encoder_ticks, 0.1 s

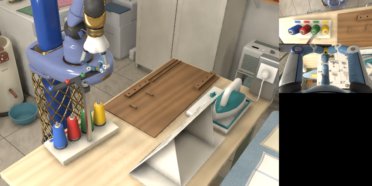R joints -9 21 -53 89 17 78 -98, 436 -232 296, 0 0 -100, 61 79 0, 10, tips 0 -13 132, 12 8 132, -10 6 132. Torso joints 593. Base. Camera 1142 -930 916, -47 65 -59, 79 61 4
1946,2288,1440,3066,2244,2938,928,10,0,-13,132,12,8,132,-10,6,132,593,0,0,2048

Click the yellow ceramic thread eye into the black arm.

1949,2292,1443,3069,2247,2931,925,0,0,-9,129,4,3,127,-3,4,128,593,0,0,2048
